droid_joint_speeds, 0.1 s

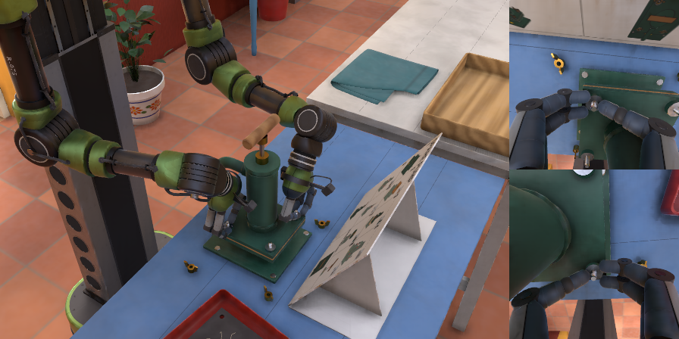R joints -14 -8 102 41 -83 103, 399 -60 839, 0 5 -100, 0 -100 -5, 11, tips 0 -14 128, 12 15 130, -12 14 130. L joints -12 10 82 39 -83 101, 515 56 838, 0 0 -100, 1 -100 0, 11, tips 0 14 129, 12 -13 131, -12 -14 130. Torso joints 710. Base. Camera 928 -741 1737, -42 64 -64, 84 54 -1

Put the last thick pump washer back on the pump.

[0.00, 0.00, 0.00, 0.00, 0.00, 0.00, 1.00, 0.000, -0.029, 0.017, 0.000, 0.018, 0.008, 0.000, 0.013, 0.008, 0.00, 0.00, 0.00, 0.00, 0.00, 0.00, 1.00, 0.000, 0.012, 0.010, 0.000, -0.014, 0.005, 0.000, -0.027, 0.014, 0.000, 0.000, 0.000, 0.00]
